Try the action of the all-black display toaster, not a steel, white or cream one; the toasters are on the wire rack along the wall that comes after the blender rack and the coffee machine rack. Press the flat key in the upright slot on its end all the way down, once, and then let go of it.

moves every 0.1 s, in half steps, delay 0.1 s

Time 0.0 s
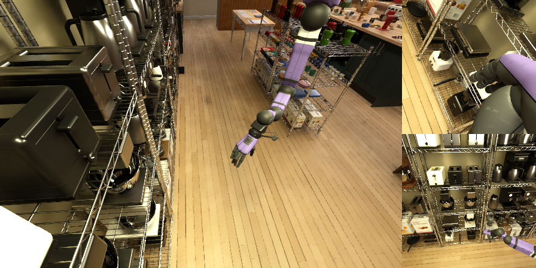C545 R559684390500600498423499436093t515490622i521603619m504605623r487605619l472601598e627637477

hold
B500503498
B500511491
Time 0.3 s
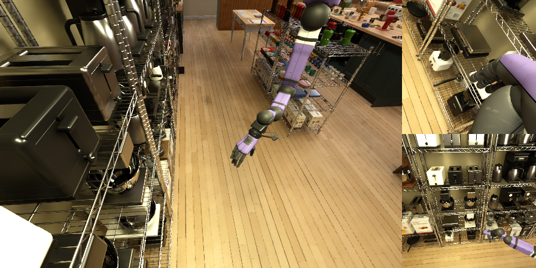C545 R559685390500600498423499436093t515490622i521603619m504605623r487605619l472601598e627637478

B500522482
B500534473
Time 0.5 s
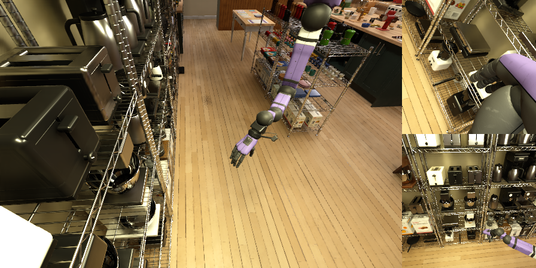C545 R558685389500600498422499437093t515490622i521603619m504605623r487605619l472601598e627637476

B499544465
B497552459
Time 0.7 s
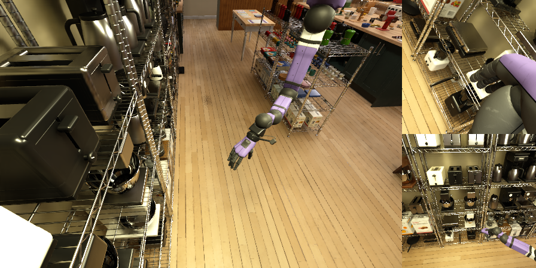C545 R554685384500600498419499441093t515490622i521603619m504605623r487605619l472601598e627637469

B495558454
B493562451
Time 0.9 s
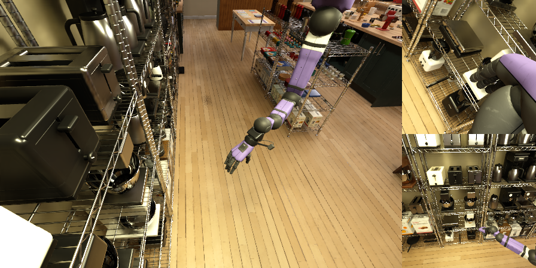C545 R549685378500600497416499446093t515490622i521603619m504605623r487605619l472601598e628637458

B490565449
B488565448
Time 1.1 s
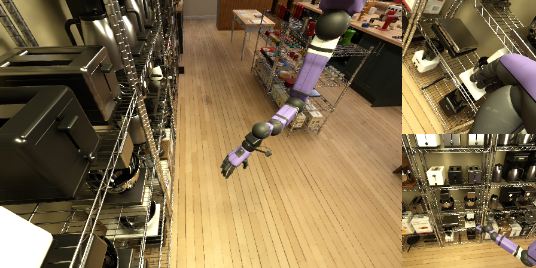C545 R544684370500600497412499453093t515490622i521603619m504605623r487605619l472601598e628637445

B486562449
B484557452
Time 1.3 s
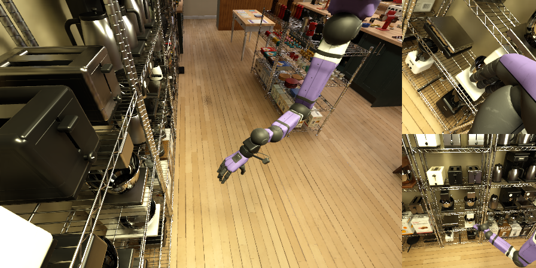C545 R539684363500600497408499460093t515490622i521603619m504605623r487605619l472601598e629637431

B484551457
B485544463
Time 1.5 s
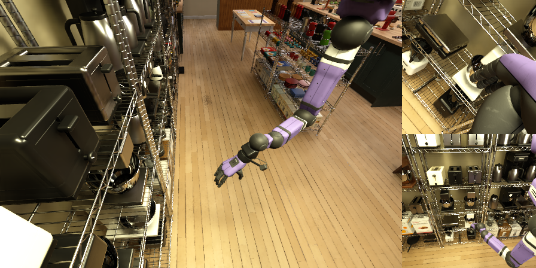C545 R536684357499600498406499467093t515490622i521603619m504605623r487605619l472601598e629637418

B486535470
B489525478
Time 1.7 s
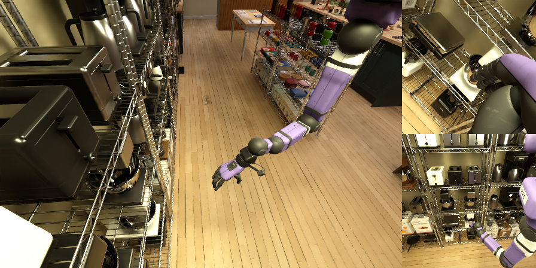C545 R533684353499600498404499472093t515490622i521603619m504605623r487605619l472601598e630637408

B494514487
hold
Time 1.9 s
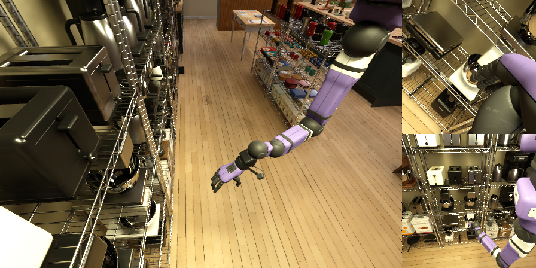C545 R531684351499600498403499475093t515490622i521603619m504605623r487605619l472601598e630637402

hold
hold
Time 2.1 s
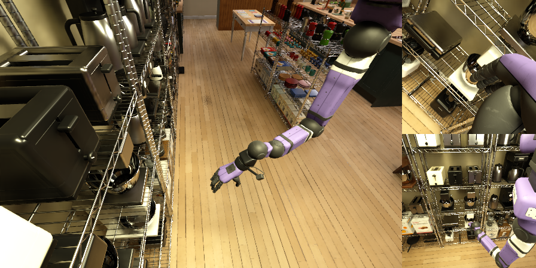C545 R531684351499600498403499475093t515490622i521603619m504605623r487605619l472601598e630637400

hold
hold
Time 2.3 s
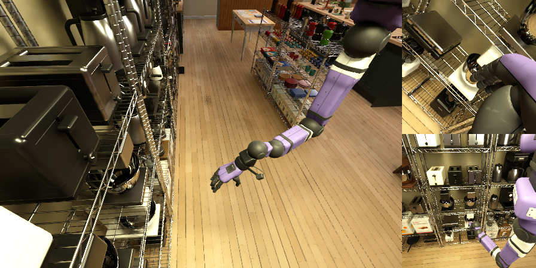C545 R531684351499600498403499475093t515490622i521603619m504605623r487605619l472601598e630637401

Rt501500500i500501500
Rt522510502i501509496m500505499r500501499
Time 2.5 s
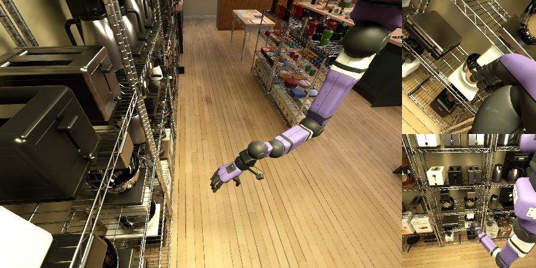C545 R531684351499600498403499475093t515490622i521603619m504605623r487605619l472601598e630637401

Rt550541495i502519490m500519494r499508497l499503498
Rt559571478i504531479m500528489r498519490l496506496
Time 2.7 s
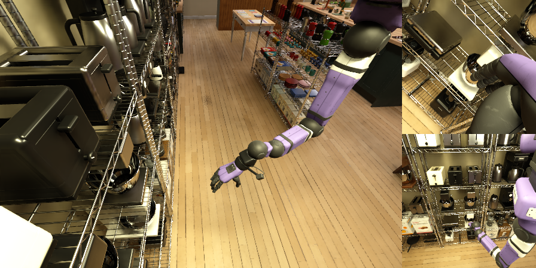C545 R531684351499600498403499475093t536500624i522612616m504611622r487607619l472602598e630637401

Rt535590459i505528477m500536479r496527482l492512491
Rt495581455m501527480r496526480l490516485
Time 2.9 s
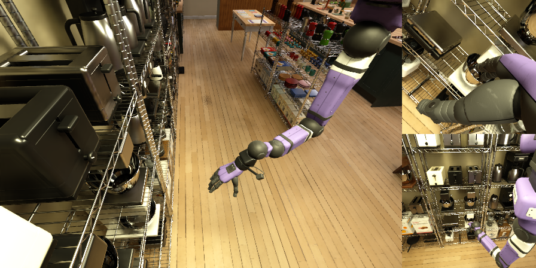C545 R531684351499600498403499475065t579552605i525632601m504632613r486623611l468607595e630637401

Rt478551470r497517485l492513486
Rt485519490i500499501m500503497r499508491l497504495
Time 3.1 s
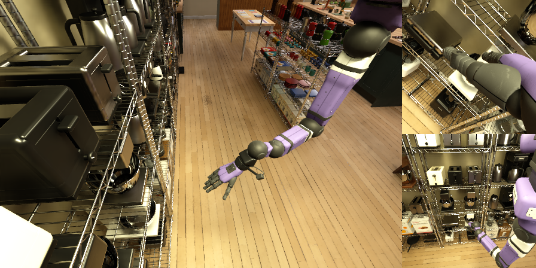C545 R531684351499600498403499475032t566596579i527639594m505647600r483637598l462618585e630637401

Rt495500502i495484515m499490509r499503497l499501499
Rt495484511i491455528m499456524r501475517l500491508
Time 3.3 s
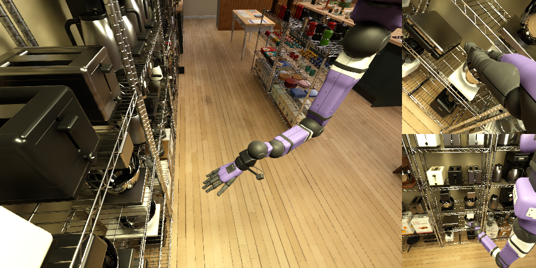C545 R531684351499600498403499475026t561600578i526636598m504645602r483639596l461618584e630637401

Rt485470512i491428525m500416512r504426519l505459519
Rt473459504i496429512m502405483r507402493l514427506
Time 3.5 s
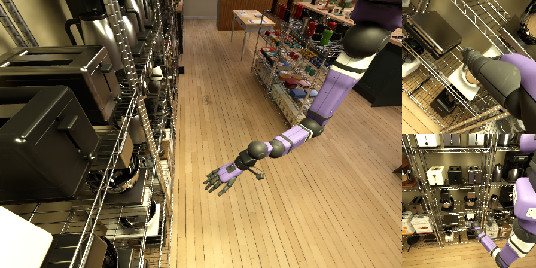C545 R531684351499600498403499475011t557593585i520613615m504623617r483628606l461615587e630637401

Rt470461495i499454501m503431466r507419471l517427484
Rt476471491m502468471l509451471
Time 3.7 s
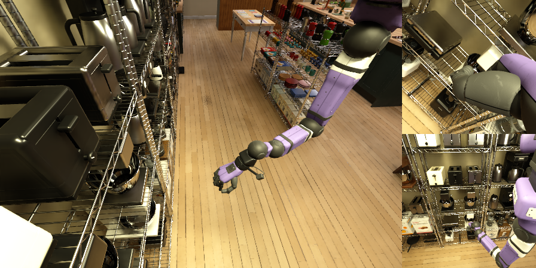C545 R531684351499600498403499475000t536562586i517559622m505546602r489545601l473552596e630637401

Rt488485494m501493491r502488483l507481480
Rt494495497i500498499m500497495r501496492l505496493
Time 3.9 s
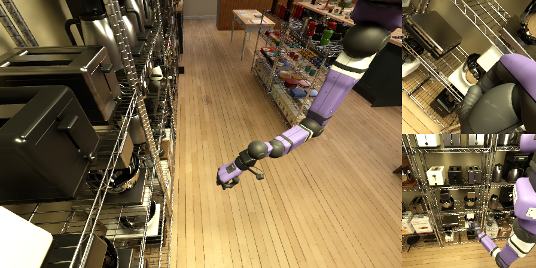C545 R531684351499600498403499475000t524548582i517555621m506538590r491534586l478534576e630637401

R497496497t498498499i500497499r501497493l503498495
R487480494499500504500t498498499i501495499
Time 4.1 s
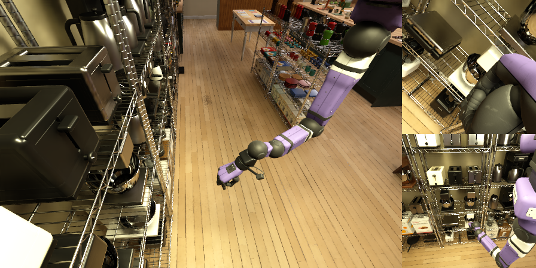C545 R531684351499600498403499475000t523547581i517553620m506537589r491532582l479533575e630637401

R478462489498498509500t498498499r500499496l501499496
R469448485495498512500
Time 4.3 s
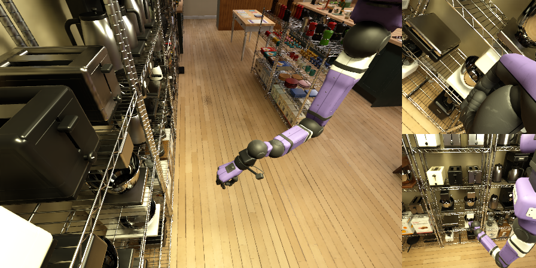C545 R529682350497600497403496475000t522546580i518551620m506537588r491531579l481532572e629637400

R461438481494498513500i500499500
R454426478494500516500
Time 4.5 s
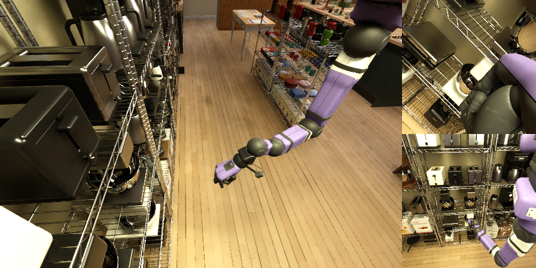C545 R526676348492600495404491474000t521545580i518550619m506537587r491531578l480532571e628637399

R449416474495500519500
R450414472495498519500
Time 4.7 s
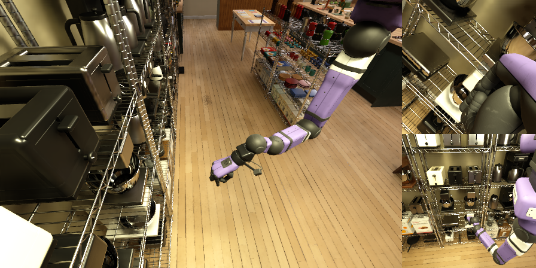C545 R520667345486599493405485474000t521545580i518550619m506537587r491531578l480532571e625637397

R451412475494498516500
R451412475494500516500
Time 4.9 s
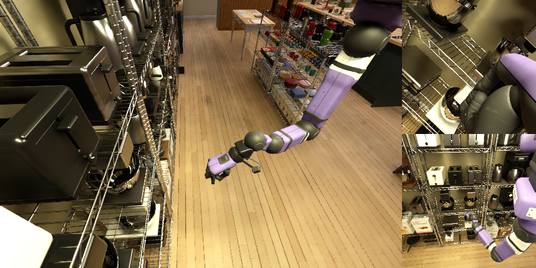C545 R514658342479597491406478474000t521545580i518550619m506537587r491531578l480532571e621636394

R451412475493500518500
R453412475494500516500
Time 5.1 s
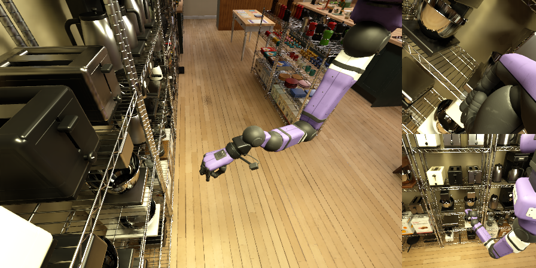C545 R509648339473596489408471475000t521545580i518550619m506537587r491531578l480532571e616634391

R454410478494500516500
R453410475494500516500
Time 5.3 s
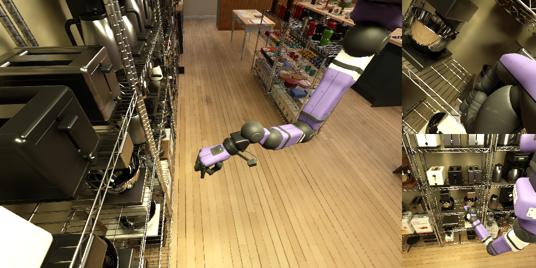C545 R503638337468594487409465475000t521545580i518550619m506537587r491531578l480532571e611633388

R455412479496500515500
R455408476496500515500
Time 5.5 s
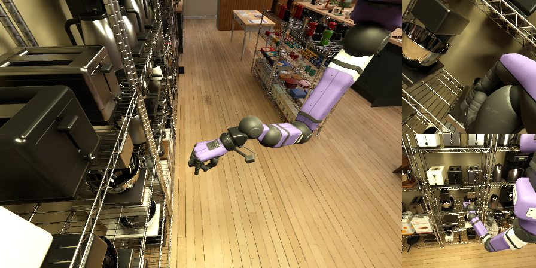C545 R498628334462591485412460476000t521545580i518550619m506537587r491531578l480532571e607631385

R457408477496500515500
R457408477497500513500
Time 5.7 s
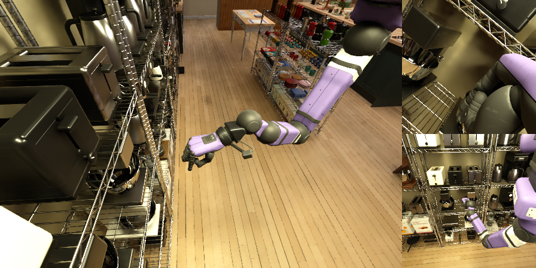C545 R493618331458589483414455476000t521545580i518550619m506537587r491531578l480532571e601628381

R458408479497502513500
R458408479497502513500
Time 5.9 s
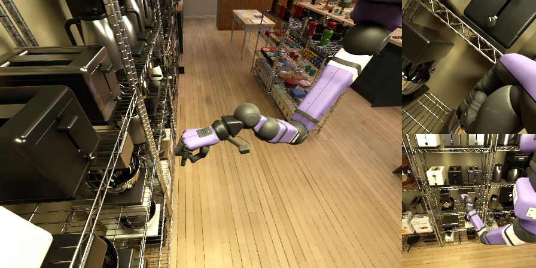C545 R487605328452586482417449478000t521545580i518550619m506537587r491531578l480532571e593622375

R460408480498500512500
R458406481498500512500
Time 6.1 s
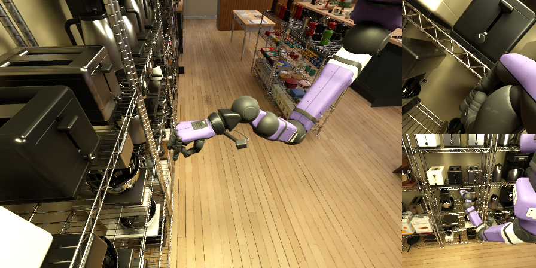C545 R484598326449584482419446478000t521545580i518550619m506537587r491531578l480532571e591619373

R461406481498502509500
R461404481498502509500
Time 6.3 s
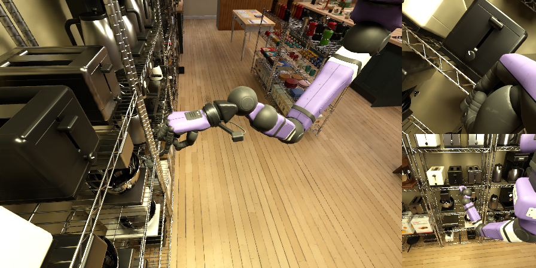C545 R479588324446582481421443479000t521545580i518550619m506537587r491531578l480532571e585614369

R462402480498502509500
R463404482499502507500
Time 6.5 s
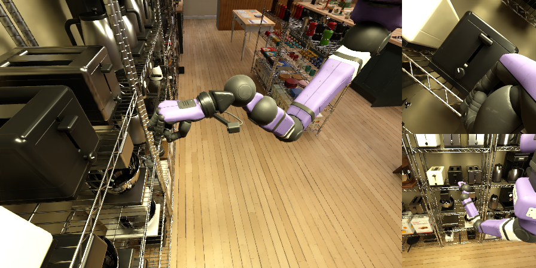C545 R474575322443580481423440480000t521545580i518550619m506537587r491531578l480532571e578604363

R464406481501500506500
R466410485501500506500
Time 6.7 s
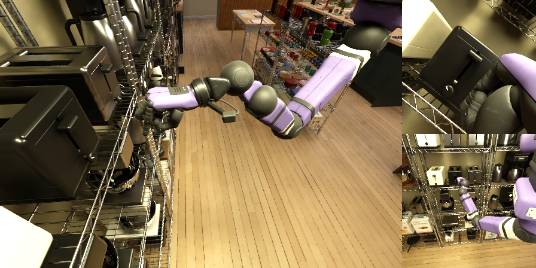C545 R470567320441579481424439480000t521545580i518550619m506537587r491531578l480532571e575600362

R470416486502502504500
R476428488
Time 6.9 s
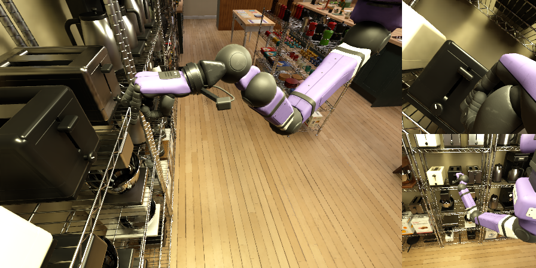C545 R467557318440578482425437480000t521545580i518550619m506537587r491531578l480532571e571592359

R480442489502500501500
R485458493502500501500
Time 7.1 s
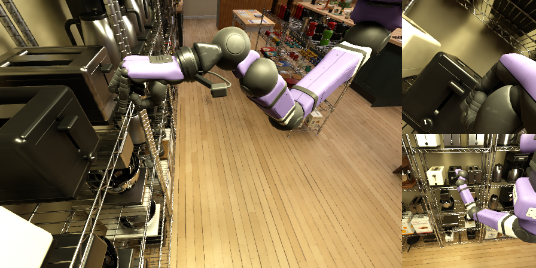C545 R464550317440578482425437480000t521545580i518550619m506537587r491531578l480532571e568584356

R491470495
R497486497
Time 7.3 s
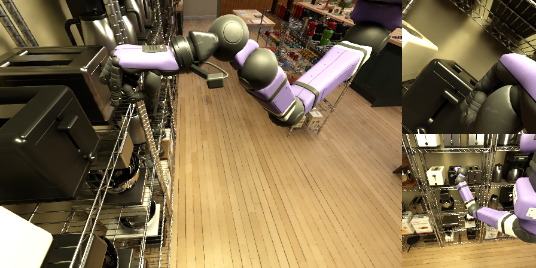C545 R463546316439578483425437479000t521545580i518550619m506537587r491531578l480532571e566580355

hold
hold
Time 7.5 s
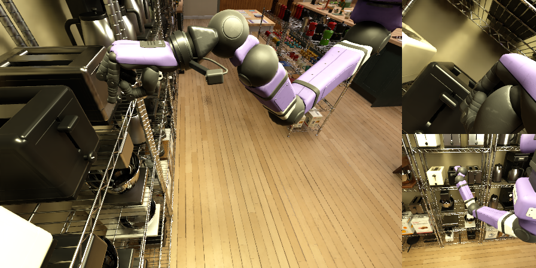C545 R462545316439578483425437479000t521545580i518550619m506537587r491531578l480532571e565578355

R487500497500500503500
R471500492501500506500
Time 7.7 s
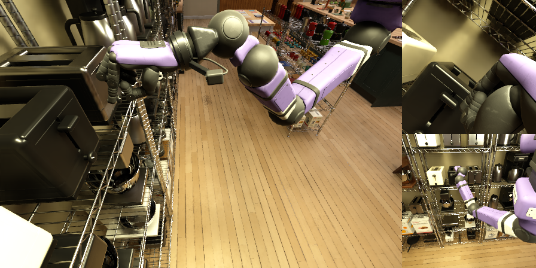C545 R462545316439577483425437479000t521545580i518550619m506537587r491531578l480532571e565578355

R458500491498502509500
R452502489497502510500
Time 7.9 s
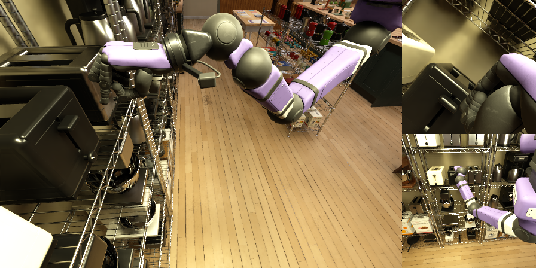C545 R458545315437576483427435480000t521545580i518550619m506537587r491531578l480532571e565578355

R449504487497500510500
R450504485497498513500
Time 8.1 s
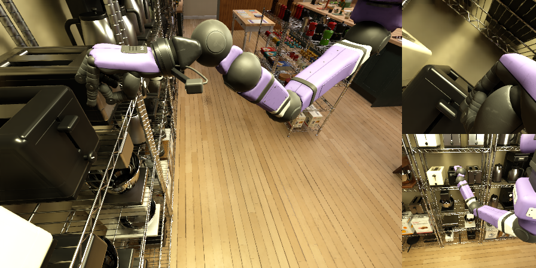C545 R453545314435574483429432481000t521545580i518550619m506537587r491531578l480532571e563577357

R453510488497500513500
R460518488495500512500
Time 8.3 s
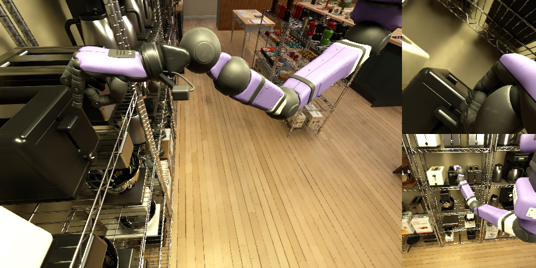C545 R447545312431570482432429481000t521545580i518550619m506537587r491531578l480532571e562575358

R474520491
R486524499499500504500
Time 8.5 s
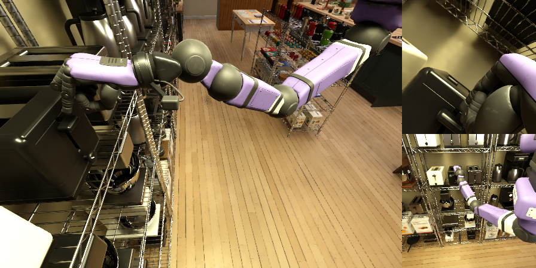C545 R443547311429568481435426482000t521545580i518550619m506537587r491531578l480532571e561574359

R493526499
R497532500
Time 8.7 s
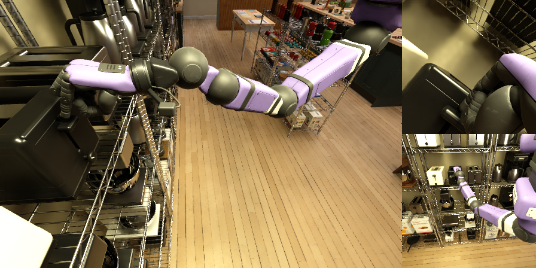C545 R442550310428567481435426483000t521545580i518550619m506537587r491531578l480532571e561575359

R500534500
R500540500
